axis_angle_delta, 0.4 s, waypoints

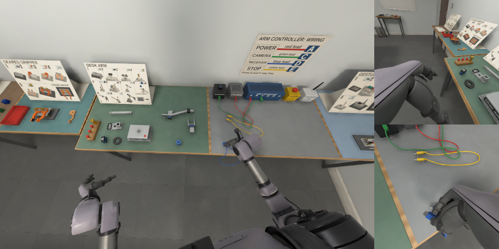R 352 -328 864, 14 63 -77, 22 -77 -59, 3, tips 15 38 123, 21 56 125, 5 56 124, -12 43 56, -28 40 51. L 367 370 993, 54 -29 -79, -29 -95 15, 96, tips 15 12 123, 26 -105 124, 5 -106 125, -16 -106 122, -40 -102 103. Base. Head -18 65. Camera 218 -19 1656, 40 -13 -91, -31 -95 0

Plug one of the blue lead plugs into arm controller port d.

right position: 0.6 -0.4 0.3; rotation: 0.80 0.30 -0.52 20.4; gripper: 0.0; thumb: 0.6 3.7 -2.1; index: -0.2 -2.2 -1.1; middle: 0.0 -1.9 -1.1; ring: 0.0 -0.1 0.0; little: 0.0 -0.1 0.0
left position: 0.0 0.0 0.0; thumb: 0.0 0.0 0.0
